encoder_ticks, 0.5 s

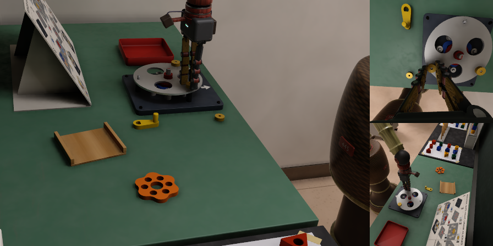R joints 23 20 34 87 0 39 153, 564 -222 80, -1 0 -100, 8 -100 0, 23. Torso joints 255. Camera 1029 952 693, -31 -80 -51, -95 31 9
2306,2275,2434,3038,2048,2494,3785,23,255

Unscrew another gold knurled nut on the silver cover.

2303,2275,2434,3038,2041,2492,3067,15,255
